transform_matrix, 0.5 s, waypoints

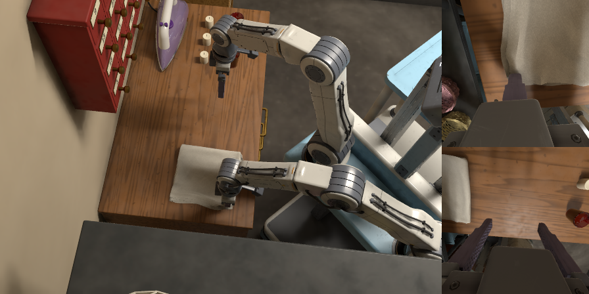R 381 -548 182, 1 0 -100, -71 -71 0, 80. L 576 -275 20, 0 0 -100, -71 -71 0, 0. Camera 926 70 1440, -29 -32 -90, -78 63 2
right matrix: 0.709 -0.706 0.007 0.381 -0.706 -0.709 -0.005 -0.548 0.008 -0.001 -1.000 0.182; gripper: 0.080
left matrix: 0.705 -0.709 0.001 0.576 -0.709 -0.705 -0.002 -0.275 0.002 0.001 -1.000 0.020; gripper: 0.000

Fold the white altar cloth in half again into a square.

right matrix: 0.709 -0.706 0.009 0.381 -0.706 -0.709 -0.005 -0.548 0.010 -0.003 -1.000 0.182
left matrix: 0.705 -0.709 0.001 0.576 -0.709 -0.705 -0.002 -0.274 0.002 0.001 -1.000 0.012
